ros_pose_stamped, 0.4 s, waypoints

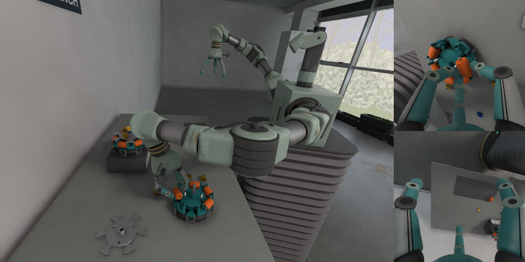R 450 -411 365, 0 0 -100, 0 100 0, 142, tips 0 -82 147, 71 41 147, -71 41 147. L 435 400 92, -38 -11 -92, 67 65 -35, 15, tips 0 31 146, 6 -4 144, -7 -4 146. Base. Camera 314 865 513, 15 -90 -41, -98 -20 7
right_pose: {position: {x: 0.4499, y: -0.4107, z: 0.3648}, orientation: {x: 0.000, y: 1.000, z: -0.002, w: 0.001}}
right_gripper: {position: 0.1421}
right_thumb: {thumb_x: 0.0000, thumb_y: -0.0818, thumb_z: 0.1467}
right_index: {index_x: 0.0707, index_y: 0.0408, index_z: 0.1467}
right_middle: {middle_x: -0.0707, middle_y: 0.0408, middle_z: 0.1467}
left_pose: {position: {x: 0.4346, y: 0.4003, z: 0.0919}, orientation: {x: -0.398, y: -0.896, z: 0.128, w: 0.153}}
left_gripper: {position: 0.0150}
left_thumb: {thumb_x: 0.0000, thumb_y: 0.0314, thumb_z: 0.1463}
left_index: {index_x: 0.0056, index_y: -0.0042, index_z: 0.1439}
left_middle: {middle_x: -0.0067, middle_y: -0.0044, middle_z: 0.1463}
base: {forward: 0.0000, left: 0.0000, turn_left: 0.000}

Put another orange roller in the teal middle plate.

left_pose: {position: {x: 0.4349, y: 0.4001, z: 0.0842}, orientation: {x: -0.406, y: -0.894, z: 0.148, w: 0.116}}
left_gripper: {position: 0.0004}
left_thumb: {thumb_x: 0.0000, thumb_y: 0.0186, thumb_z: 0.1417}
left_index: {index_x: -0.0014, index_y: 0.0028, index_z: 0.1388}
left_middle: {middle_x: 0.0005, middle_y: 0.0048, middle_z: 0.1410}
base: {forward: 0.0000, left: 0.0002, turn_left: 0.000}
